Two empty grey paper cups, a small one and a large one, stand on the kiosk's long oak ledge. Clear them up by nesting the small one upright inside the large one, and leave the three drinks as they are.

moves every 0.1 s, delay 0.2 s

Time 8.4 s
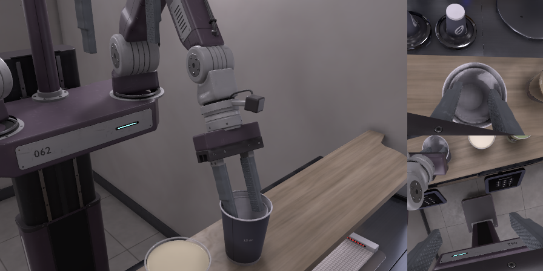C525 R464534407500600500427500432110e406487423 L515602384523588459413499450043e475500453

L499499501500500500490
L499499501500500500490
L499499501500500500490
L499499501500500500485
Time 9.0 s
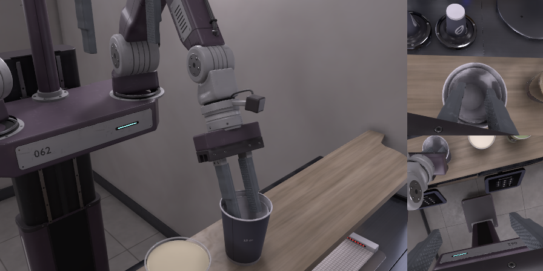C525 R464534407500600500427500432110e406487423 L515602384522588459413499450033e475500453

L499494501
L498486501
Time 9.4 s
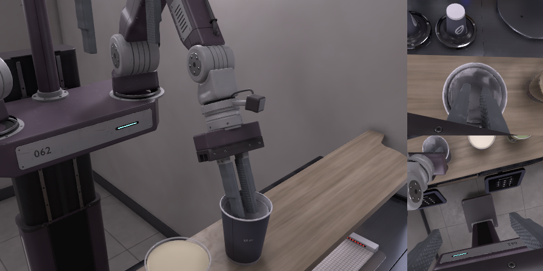C525 R464534407500600500427500432110e406487423 L515602384522588459413499450018e475499454

L493462512
L489461518
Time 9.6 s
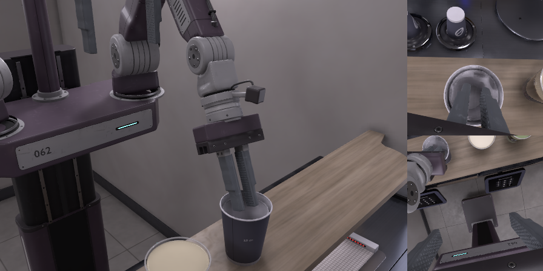C525 R464534407500600500427500432110e406487423 L515599384522588459413499450018e474497456

L486464524
L484469529
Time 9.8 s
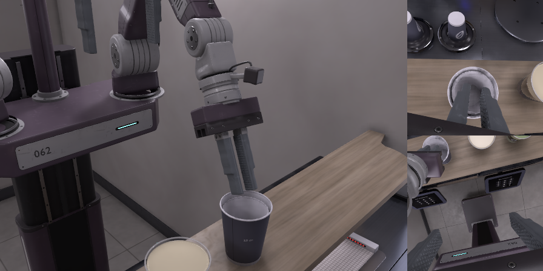C525 R464534407500600500427500432110e406487423 L514589386523588459413499450018e471494461

L483476530
L484483528
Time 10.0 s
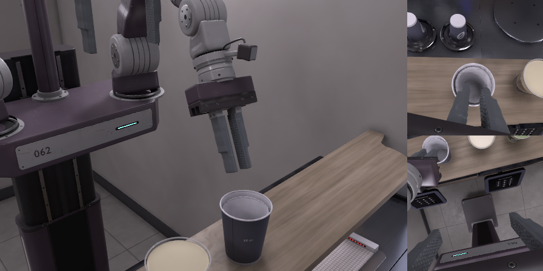C525 R464534407500600500427500432110e406487423 L512583390523588458413499450018e467490467

L488490520
L494496509
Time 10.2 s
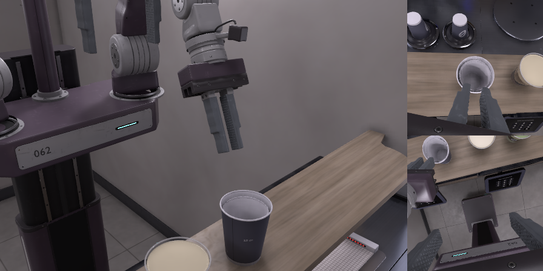C525 R464534407500600500427500432110e406487423 L508576397523588458413499450018e463486475

L498500502
hold
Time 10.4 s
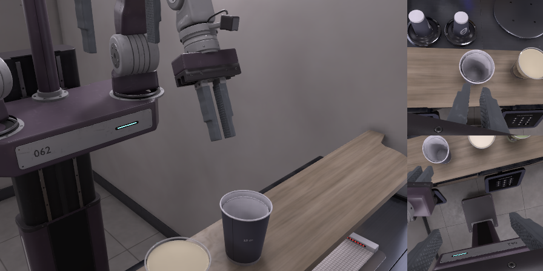C525 R464534407500600500427500432110e406487423 L505574401523588458413499450018e460485479

hold
hold
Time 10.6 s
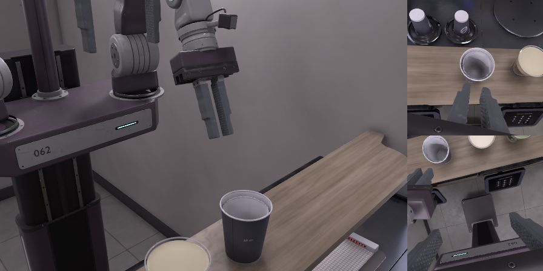C525 R464534407500600500427500432110e406487423 L505573403523588459413499450018e460485480

hold
hold
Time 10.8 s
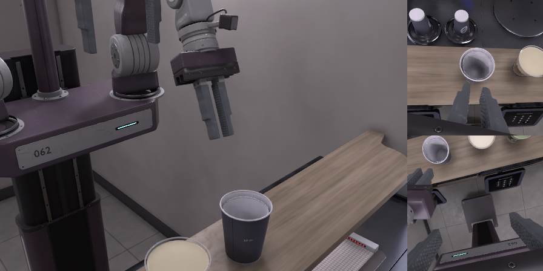C525 R464534407500600500427500432110e406487423 L505574402522588459413499450018e460485480

hold
hold
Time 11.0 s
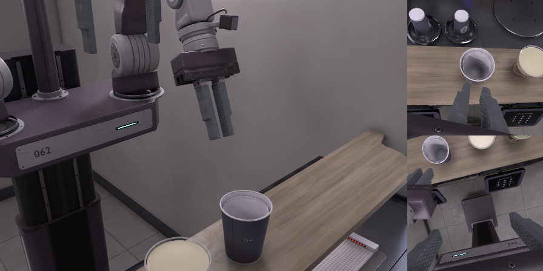C525 R464534407500600500427500432110e406487423 L505574402522588459413499450018e460485480

hold
hold
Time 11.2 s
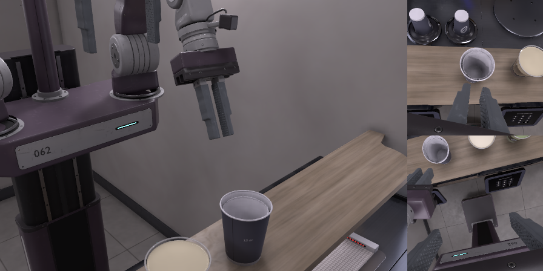C525 R464534407500600500427500432110e406487423 L505574403522588459413499450018e460485480

hold
hold
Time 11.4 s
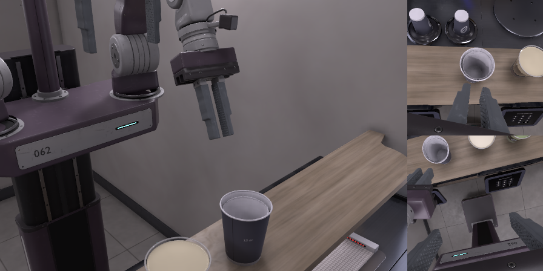C525 R464534407500600500427500432110e406487423 L505574402522588459413499450018e460485480

hold
hold
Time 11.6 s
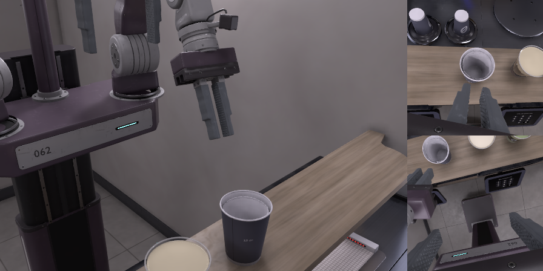C525 R464534407500600500427500432110e406487423 L505574402522588459413499450018e460485480

hold
hold
